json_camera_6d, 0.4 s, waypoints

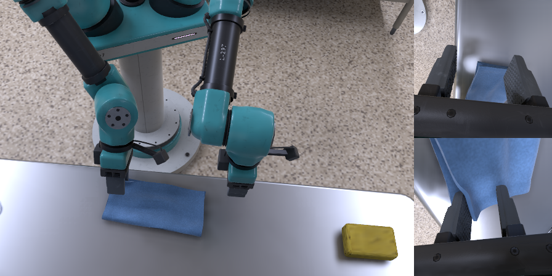R -202 103 943, -9 86 51, -2 51 -86, 32. L 65 86 900, -7 52 85, -6 85 -52, 59. Camera 1795, 7 -52 -85
{"right": {"position": [-0.202, 0.103, 0.943], "rotation": [0.996, 0.087, 0.025, -0.023, 0.506, -0.862], "gripper": 0.032}, "left": {"position": [0.065, 0.086, 0.900], "rotation": [0.996, 0.088, 0.027, -0.061, 0.849, -0.524], "gripper": 0.059}}

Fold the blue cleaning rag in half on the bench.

{"right": {"position": [-0.203, 0.103, 0.947], "rotation": [0.996, 0.086, 0.029, -0.019, 0.512, -0.859], "gripper": 0.024}, "left": {"position": [0.064, 0.087, 0.901], "rotation": [0.996, 0.088, 0.027, -0.061, 0.849, -0.524], "gripper": 0.059}}
